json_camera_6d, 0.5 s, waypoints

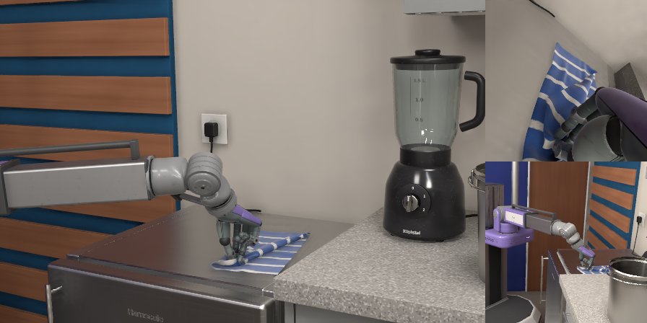R -16 202 1489, 2 98 18, 58 -16 80, 0, tips 17 42 122, 23 56 121, 7 52 125, -8 28 67, -17 31 58. Camera 1332, -2 -98 -18
{"arm": {"position": [-0.016, 0.202, 1.489], "rotation": [-0.813, -0.083, 0.577, 0.582, -0.157, 0.798], "gripper": 0.000, "thumb": [0.017, 0.042, 0.122], "index": [0.023, 0.056, 0.121], "middle": [0.007, 0.052, 0.125], "ring": [-0.008, 0.028, 0.067], "little": [-0.017, 0.031, 0.058]}}

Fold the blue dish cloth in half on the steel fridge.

{"arm": {"position": [-0.013, 0.194, 1.483], "rotation": [-0.638, -0.123, 0.760, 0.769, -0.138, 0.624], "gripper": 0.000, "thumb": [0.017, 0.061, 0.113], "index": [0.023, 0.055, 0.120], "middle": [0.004, 0.038, 0.117], "ring": [-0.008, 0.028, 0.063], "little": [-0.016, 0.031, 0.057]}}
